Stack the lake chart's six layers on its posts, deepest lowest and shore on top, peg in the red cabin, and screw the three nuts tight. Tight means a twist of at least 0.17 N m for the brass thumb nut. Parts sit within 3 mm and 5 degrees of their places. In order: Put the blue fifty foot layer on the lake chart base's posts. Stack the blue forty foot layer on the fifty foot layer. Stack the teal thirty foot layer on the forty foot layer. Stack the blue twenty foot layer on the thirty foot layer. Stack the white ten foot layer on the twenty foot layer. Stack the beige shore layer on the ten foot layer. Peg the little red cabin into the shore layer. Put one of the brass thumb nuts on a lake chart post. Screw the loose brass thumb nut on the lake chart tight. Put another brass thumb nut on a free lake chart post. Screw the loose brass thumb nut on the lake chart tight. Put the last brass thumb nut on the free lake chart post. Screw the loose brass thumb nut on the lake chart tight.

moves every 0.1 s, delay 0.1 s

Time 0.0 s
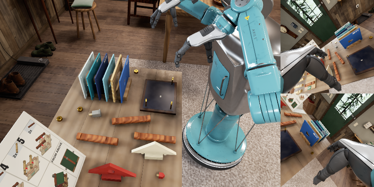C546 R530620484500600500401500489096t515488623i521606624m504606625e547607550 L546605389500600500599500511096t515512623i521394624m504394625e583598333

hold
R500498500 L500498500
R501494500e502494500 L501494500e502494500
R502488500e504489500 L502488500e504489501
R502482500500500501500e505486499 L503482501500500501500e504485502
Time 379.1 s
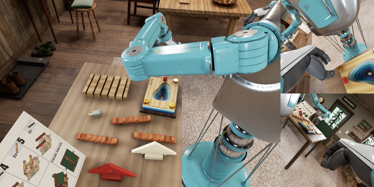C546 R656638513466594496406466490012t516533625i521560626m504560625e728601459 L540648441499600499400499491032t515477624i524429625m507429625e497599373

L494510501501471500500
L494510501500472500500
L494510500500472500500
L495510500501471500500
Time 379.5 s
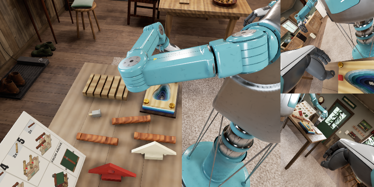C546 R656638513466594496406466490012t516533625i521560626m504560625e728601459 L538652441500600499414499450032t515477624i524429625m507429625e496600363

L495510501501471500500
L494510501500471499500
L494510501500472499500
L495509501501473500500e501502489
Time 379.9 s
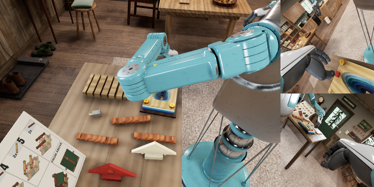C546 R656638513466594496406466490012t516533625i521560626m504560625e728601459 L535657441500600499443500418032t515477624i524429625m507429625e496601355

L495508501501475500500
L496506501500480500500
L497505500500485500500
L498503500500492500500
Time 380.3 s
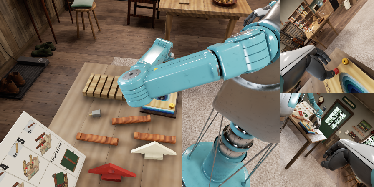C546 R656638513466594496406466490012t516533625i521560626m504560625e728601459 L533660442500600500473500404032t515477624i524429625m507429625e497603353

L499501500500497500500
hold
hold
hold
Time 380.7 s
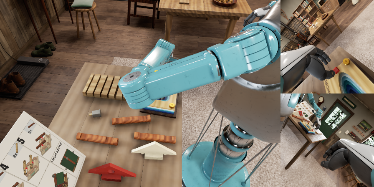C546 R656638513466594496406466490012t516533625i521560626m504560625e728601459 L533660442500600500478500402032t515477624i524429625m507429625e497603353

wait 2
L499509500500497500500
L498518499500494500500
L499520499500494500500
L500517500500496500500
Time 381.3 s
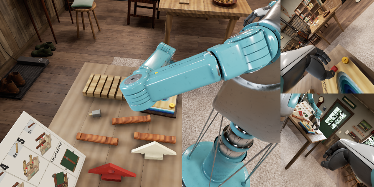C546 R656638513466594496406466490012t516533625i521560626m504560625e728601459 L533666442500600500484500401032t515477624i524429625m507429625e499607352

L500516500500498501500
L499514500
L500508500
L500503500
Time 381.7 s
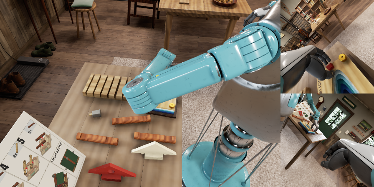C546 R656638513466594496406466490012t516533625i521560626m504560625e728601459 L533672442500600500486500401032t515477624i524429625m507429625e500609353

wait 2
Lt500499500i500502500m500502500
Lt500497500i500504500m500505500
hold
Lt500497500i500504500m500505500
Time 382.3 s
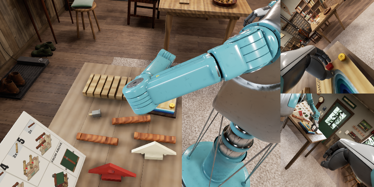C546 R656638513466594496406466490012t516533625i521560626m504560625e728601459 L533672442500600500486500401027t515475624i524432625m507433625e500609352

Lt500497500i500504500m500505500
Li500504500m500505500
Lt500497500i500504500m500505500
Li500504500m500505500
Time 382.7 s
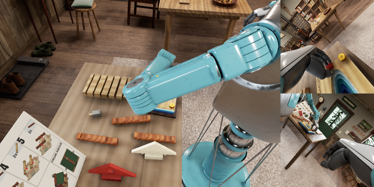C546 R656638513466594496406466490012t516533625i521560626m504560625e728601459 L533672442500600500486500401019t516472624i524437625m507439625e500609352

Lt500497500i500504500m500505500
Lt499497500i500504500m499500500
Lt499497501i500499500m500499500
Lt500499501
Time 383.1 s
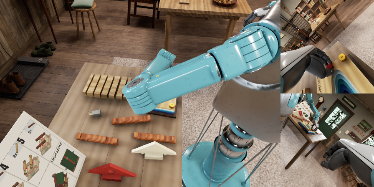C546 R656638513466594496406466490012t516533625i521560626m504560625e728601459 L533672442500600500486500401015t515469624i524439626m506440626e500609353

Lt500498499i500502499m500504498
Lt501493498i499506499m500507498
Lt501492497i499507499m500508498
Lm500506499
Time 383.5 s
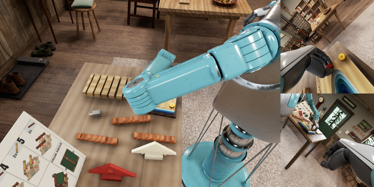C546 R656638513466594496406466490012t516533625i521560626m504560625e728601459 L533672442500600500486500401011t515467624i523440625m507442625e500609353

hold
Li500504499
Lm499504498
hold
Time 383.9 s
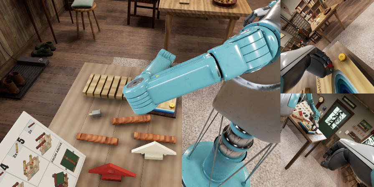C546 R656638513466594496406466490012t516533625i521560626m504560625e728601459 L533672442500600500486500401009t516466623i524442625m507443625e500609353

L500500499500502499500
L500500499500504499500m500505498
L500500499499505500500
L500500499499506500500
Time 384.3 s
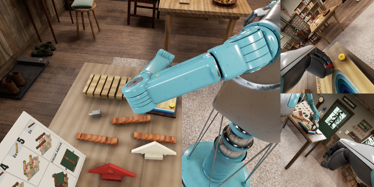C546 R656638513466594496406466490012t516533625i521560626m504560625e728601459 L533672442500600500480500402011t516468624i524441626m507442626e500608353

L500500499500506500500
L499500499500505500500
hold
hold
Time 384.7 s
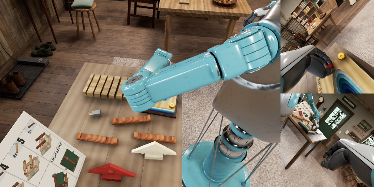C546 R656638513466594496406466490012t516533625i521560626m504560625e728601459 L533672442500600500475500403012t516468624i524441626m507442626e499607353

L500500499500501500500
hold
hold
Lt500493499i499504499m499505498
Lt500498500i500501500m500502500
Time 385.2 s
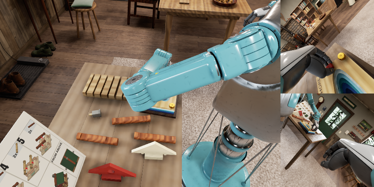C546 R656638513466594496406466490012t516533625i521560626m504560625e728601459 L533672442500600500474500403012t516468624i524441626m507442626e499607353

L500500498499500500500t500501500i500499500m500499500
Li500499500m500499500
Lt500502499i500498499m500498499
Lt500503500i500498500m500498500
